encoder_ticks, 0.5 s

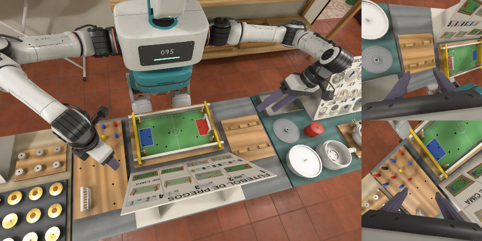R joints 131 50 -124 102 -65 85 91, 447 -278 93, 0 1 -100, 75 67 0, 93. L joints 99 78 -74 100 115 -105 30, 390 363 139, 1 -34 -94, 0 -94 34, 76. Torso joints 253. Base. Camera 672 -116 747, -43 18 -89, 23 97 8
3544,2622,638,3206,1307,3018,3081,93,3177,2934,1209,3181,3359,850,2389,76,253,0,0,2048

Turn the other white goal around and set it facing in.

3495,2633,652,3066,1277,3052,3198,93,3177,2935,1209,3181,3359,849,2388,76,252,0,0,2048
